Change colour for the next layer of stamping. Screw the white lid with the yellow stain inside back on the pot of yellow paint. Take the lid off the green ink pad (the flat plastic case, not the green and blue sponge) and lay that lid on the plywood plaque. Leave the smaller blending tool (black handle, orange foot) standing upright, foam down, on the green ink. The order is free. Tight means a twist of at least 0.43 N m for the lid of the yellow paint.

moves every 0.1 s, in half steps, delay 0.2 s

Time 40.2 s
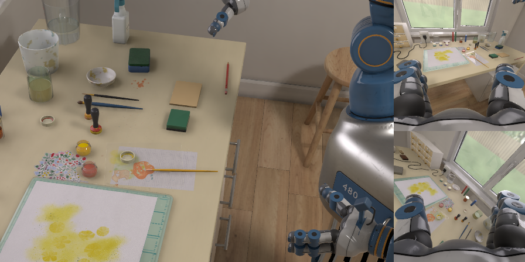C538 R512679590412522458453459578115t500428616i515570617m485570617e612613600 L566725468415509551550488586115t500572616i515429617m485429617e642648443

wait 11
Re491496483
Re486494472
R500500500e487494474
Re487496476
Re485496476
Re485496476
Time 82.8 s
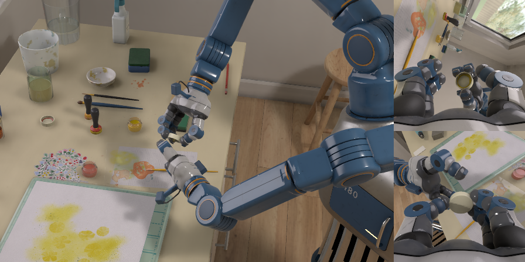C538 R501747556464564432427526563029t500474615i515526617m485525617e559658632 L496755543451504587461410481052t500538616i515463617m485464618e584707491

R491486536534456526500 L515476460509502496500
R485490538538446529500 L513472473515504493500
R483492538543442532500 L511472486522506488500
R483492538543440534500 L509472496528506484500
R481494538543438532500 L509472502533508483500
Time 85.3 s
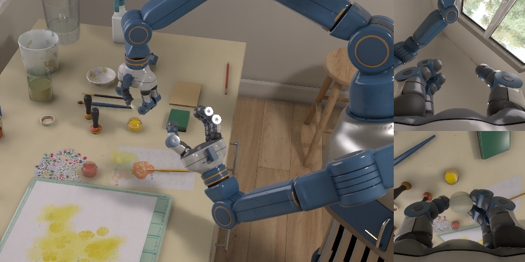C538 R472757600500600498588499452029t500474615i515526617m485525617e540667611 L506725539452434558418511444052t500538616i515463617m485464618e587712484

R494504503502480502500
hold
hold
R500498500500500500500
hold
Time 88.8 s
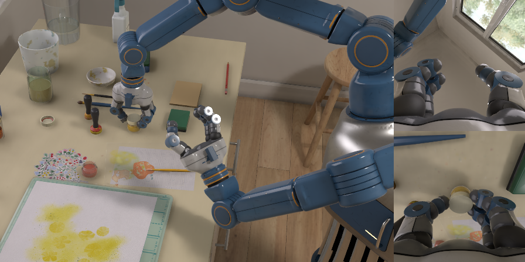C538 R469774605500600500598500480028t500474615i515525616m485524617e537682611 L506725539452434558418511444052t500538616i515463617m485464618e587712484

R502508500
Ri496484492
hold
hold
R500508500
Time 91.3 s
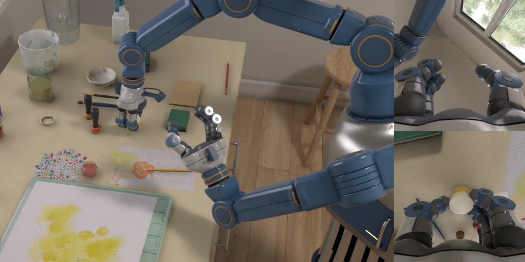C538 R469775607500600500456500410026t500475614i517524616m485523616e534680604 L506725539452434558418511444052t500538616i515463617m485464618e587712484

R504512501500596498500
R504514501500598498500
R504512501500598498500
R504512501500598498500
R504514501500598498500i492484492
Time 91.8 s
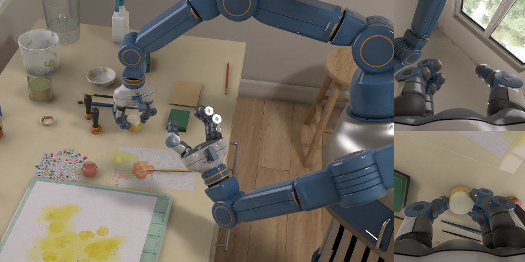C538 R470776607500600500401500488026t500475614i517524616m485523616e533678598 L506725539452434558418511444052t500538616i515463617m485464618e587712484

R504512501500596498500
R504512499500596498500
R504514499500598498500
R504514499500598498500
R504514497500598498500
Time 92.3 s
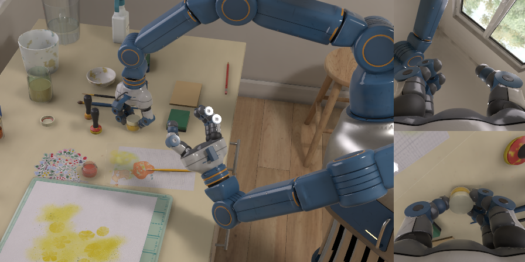C538 R470776606500600499423500564026t500475614i516524616m485523616e532677594 L506725539452434558418511444052t500538616i515463617m485464618e587712484

R504514499500598498500
R504512499500596498500i491484492m506487494
R504514499500596498500
R504514497500598498500
R504514497500598498500
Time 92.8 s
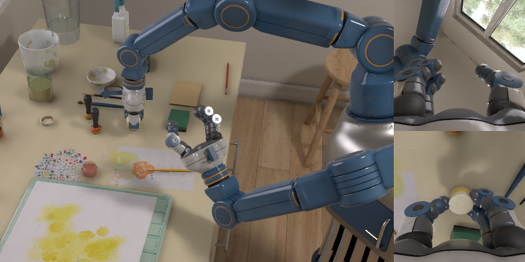C538 R470776606499600500503500600026t500475614i516524616m485523616e531677589 L506725539452434558418511444052t500538616i515463617m485464618e587712484

R502514500498598498500
R502512500498596498500
R502514500500596498500
R502514500500598498500
R502512500500598500500
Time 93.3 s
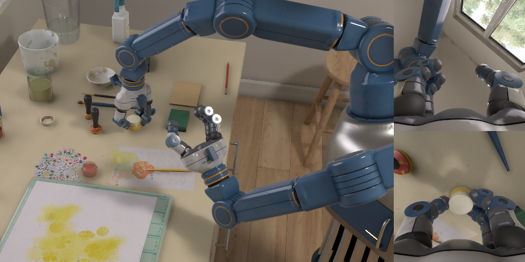C538 R470776605499600500580501560026t500475614i516524616m485523616e531680583 L506725539452434558418511444052t500538616i515463617m485464618e587712484

R502514500500598500500i490484492m506488494
R502514500498582498500
R502512500498544498500
R502512500500514500500
hold
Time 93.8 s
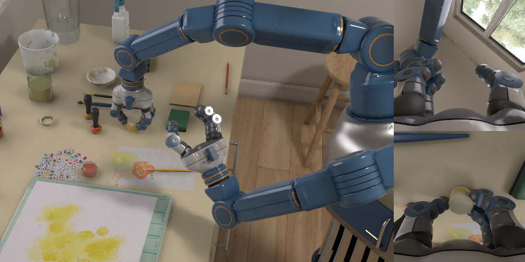C538 R469776606499600500598501478026t500475614i516524616m485523616e530683579 L506725539452434558418511444052t500538616i515463617m485464618e587712484

hold
R500502500t500510495i496489495m504492496
R502504498t500502499i499498499m501498499
R502502498t500499500i500501500m500501500
R502500498t500499500m500501500
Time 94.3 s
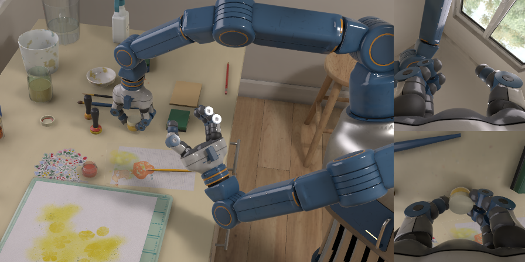C538 R469776606500600500596501472026t500475614i516524616m485523616e530682579 L506725539452434558418511444052t500538616i515463617m485464618e587712484

Rt500499500i499502500m501502500
R500500500t500498500i499502500m501503500
Rt500494500i499507500m501508500
Rt500492501i498508501m501510501
Rt500494501m500508501
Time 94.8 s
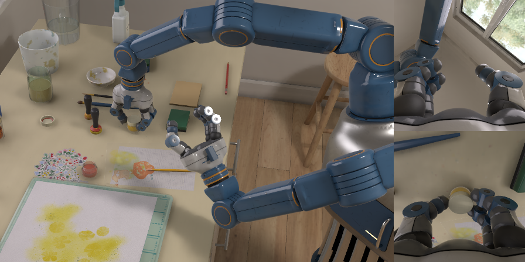C538 R469776605500600500596501472031t500472615i517527616m484525616e530682579 L506725539452434558418511444052t500538616i515463617m485464618e587712484

Rt500497501i499503501m500504501
R502498500500488500500
R502498500500474500500
R500496502500454500500
R501494504500432500500
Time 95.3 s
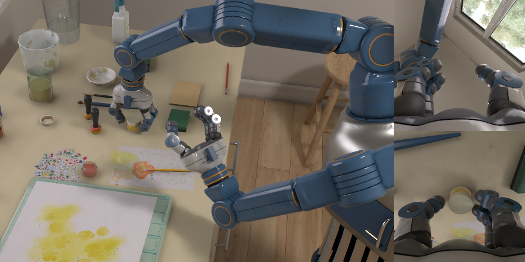C538 R469776605500600500597500476046t500465616i515534617m485533617e530682579 L506725539452434558418511444052t500538616i515463617m485464618e587712484

R501494504500414500500
R501494504500402498500
R502496502500398498500
R502496502498398500500
R502498500498408500500
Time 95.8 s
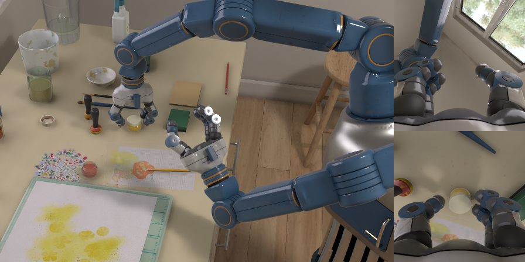C538 R470775606500600500591500542046t500465616i515533617m485533617e531680583 L506725539452434558418511444052t500538616i515463617m485464618e587712484

R502500500500422500500
R500500500500444500500
R500498498500464500500
R502498500500484500500
R502500500500496500500
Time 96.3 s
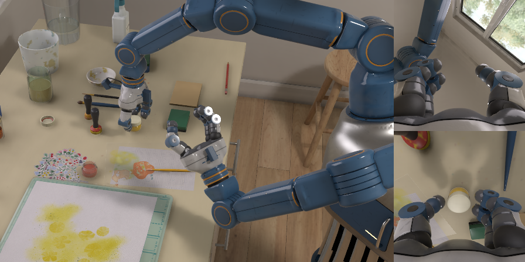C538 R470775606501600500535500594046t500465616i515533617m485533617e531678587 L506725539452434558418511444052t500538616i515463617m485464618e587712484

hold
hold
R500498498t500503500i500497500m500498500
R499498496t500505500i500495500m500495500
Rt500505500
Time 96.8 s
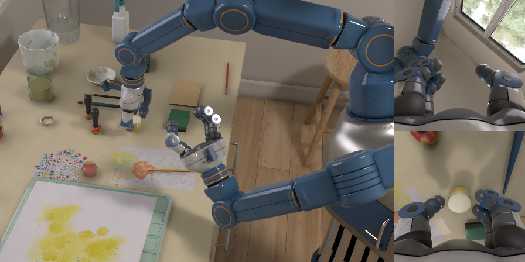C538 R470775606501600500528500596046t500465616i515533617m485533617e531678587 L506725539452434558418511444052t500538616i515463617m485464618e587712484

Rt500505500i500495500m500495500
Rt500505500i500495500m500495500
Rt500505500i500495500m500495500
Rt500505500i500495500m500495500
Rt500500499i500497500m499500500
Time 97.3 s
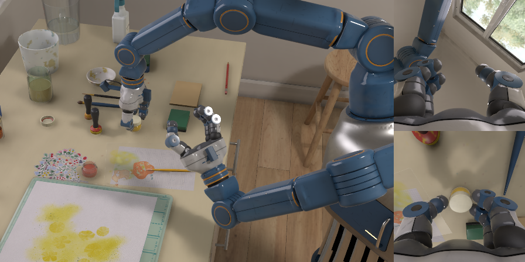C538 R470775605501600500528500596034t500471616i515528617m485528617e531678587 L506725539452434558418511444052t500538616i515463617m485464618e587712484

Rt500502499i500498499m500498499
Rt500504498i500497498m500497498
Rt500506498m501496498
Rt500510496i500493497m501493497
Rt500514494i500489496m501489496
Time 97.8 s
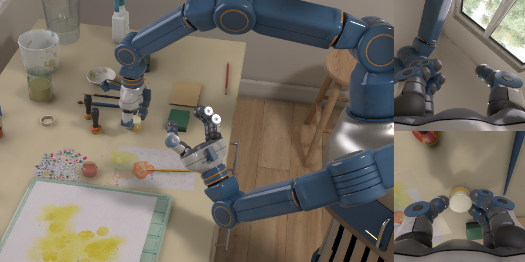C538 R470775605501600500528500596031t500473616i515525617m484526617e531678587 L506725539452434558418511444052t500538616i515463617m485464618e587712484

Rt500514493i499489495m501489495
Rt500514493i499488495m501488495
Ri498488495
hold
Rm502488495
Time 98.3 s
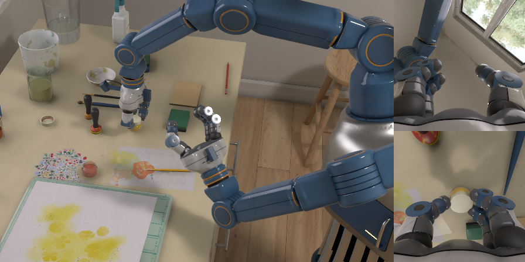C538 R470775605501600500528500596027t500475615i516525617m484525617e531678587 L506725539452434558418511444052t500538616i515463617m485464618e587712484

hold
hold
R500494500
R500488500
R502476500498498500500
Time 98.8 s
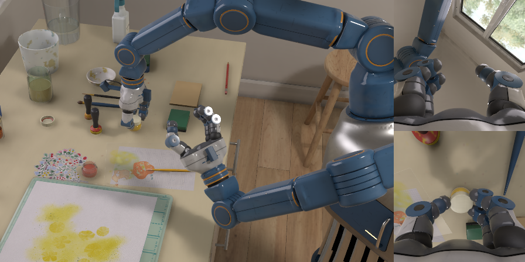C538 R470775605501600500528500596027t500475615i516525617m484525617e531678587 L506725539452434558418511444052t500538616i515463617m485464618e587712484

R504464497496496501500i497488495m503488495
R504446491494490501500
R508434486490484500500
R511424482485480499500
R512420479484476499500t500514493i496487494m504487495
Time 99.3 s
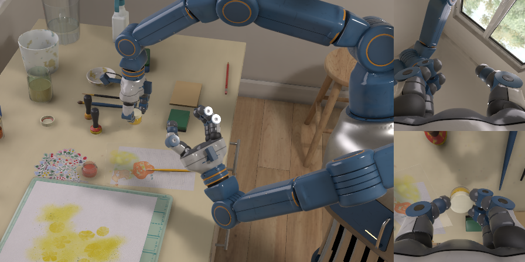C538 R470767605500600497524503597027t500475615i516525617m484525617e533671587 L506725539452434558418511444052t500538616i515463617m485464618e587712484

R515418473480472500500t500516492i496485493m504485494
R520420466478470500500t500518490i496484492m504484492
R524424457478468500500
R526428446476464501500i496484492m504484492
R526432436473462499500
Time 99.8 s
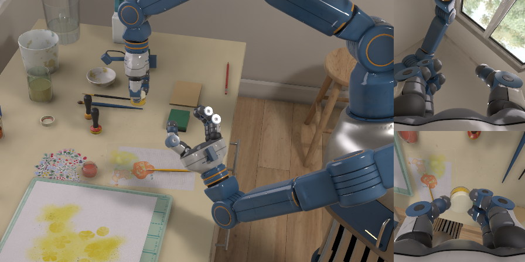C538 R474745598503598481501519598027t500475615i516524617m484525617e539656592 L506725539452434558418511444052t500538616i515463617m485464618e587712484

R525436432473462499500
R525436432473462499500
R528434433471462499500
R530434433471462499500
R530436433474462501500
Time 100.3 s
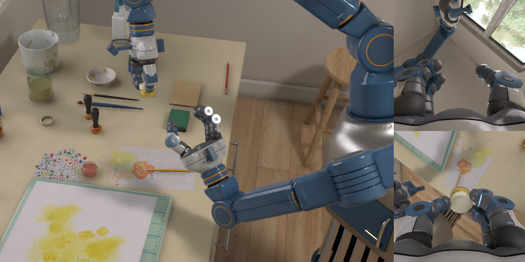C538 R481727581513591461468541585027t500476615i516524617m484525617e545647593 L506725539452434558418511444052t500538616i515463617m485464618e587712484

R528442435474462501500
R527448440473462499500
R525462448473462499500i495484492m505484492
R524476455473462499500
R525492462475466499500
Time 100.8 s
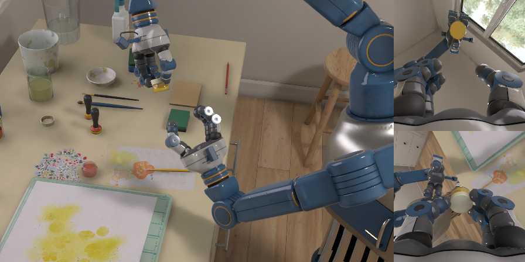C538 R489710563529580447441559556027t500476615i516524617m484525617e547644592 L506725539452434558418511444052t500538616i515463617m485464618e587712484

R524504469480470500500
R523514471484478501500
R523520473490486500500
R520520476494492499500
R515518481i494484492m506484492
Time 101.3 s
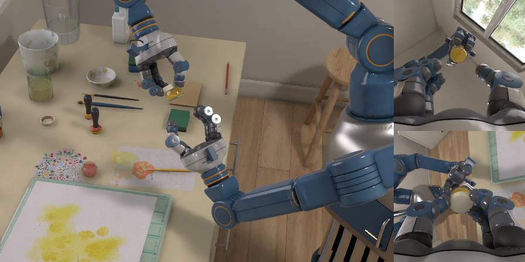C538 R495709553546568443429567523027t500476615i516524617m484525617e544648591 L506725539452434558418511444052t500538616i515463617m485464618e587712484

R510514488
R509510492t500518489i499484492m501484492
hold
Rt500517491i499485493m501485493
Rt500515492i499487494m502486494
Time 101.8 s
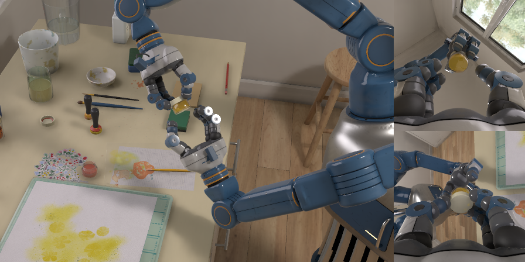C538 R499714549548566443429568519026t500476615i516524617m484525617e544648590 L506725539452434558418511444052t500538616i515463617m485464618e587712484

Rt500514494i499488495m502488495
Rt500512494i499489495m502489495
hold
hold
hold
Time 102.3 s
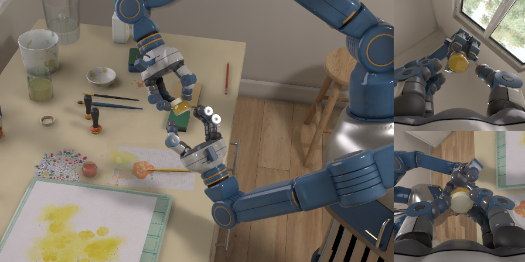C538 R499714548548566443429568519026t500476615i517524617m483525617e544648590 L506725539452434558418511444052t500538616i515463617m485464618e587712484

hold
hold
hold
hold
hold
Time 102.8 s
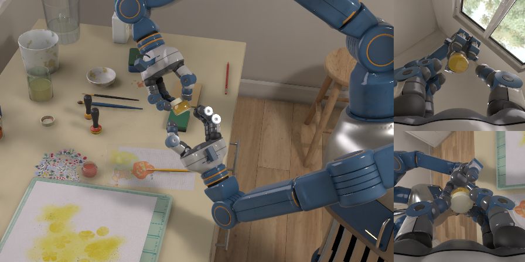C538 R499714548548566443429568519026t500476615i517524617m483525617e544648590 L506725539452434558418511444052t500538616i515463617m485464618e587712484

hold
hold
hold
hold
hold
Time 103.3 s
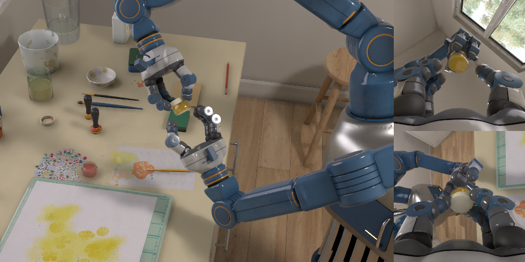C538 R499714548548566443429568519026t500476615i517524617m483525617e544648590 L506725539452434558418511444052t500538616i515463617m485464618e587712484

hold
hold
hold
hold
hold
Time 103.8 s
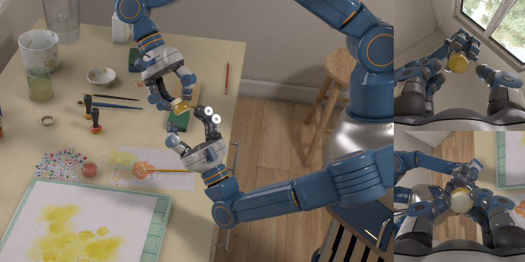C538 R499714548548566443429568519026t500476615i517524617m483525617e544648590 L506725539452434558418511444052t500538616i515463617m485464618e587712484

hold
hold
hold
hold
hold
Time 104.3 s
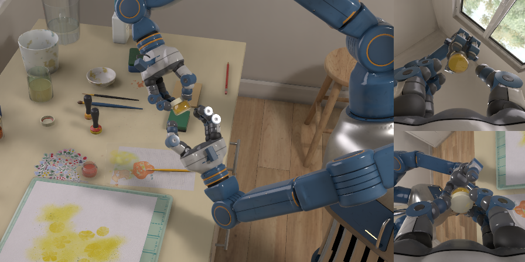C538 R499714548548566443429568519026t500476615i517524617m483525617e544648590 L506725539452434558418511444052t500538616i515463617m485464618e587712484

hold
R504502497502502500500 Lt500499499m500502499
R505506493504504497500 Lt500496499i500502500m500504499
R508508490505506495500 Lt500499500i501500500m500501500
R512512489505508493500 Lt500497500i500503500m500503500
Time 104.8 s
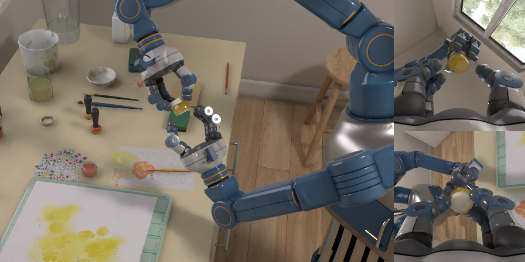C538 R499714548548567443429568520026t500476615i517524617m483525617e544648590 L506725539452434558418511444052t500538616i515463617m485464618e587712484

R512510489505508493500 Lt500500501i500501500m500499500
R510508488503506495500
R506506491
R505506495
hold
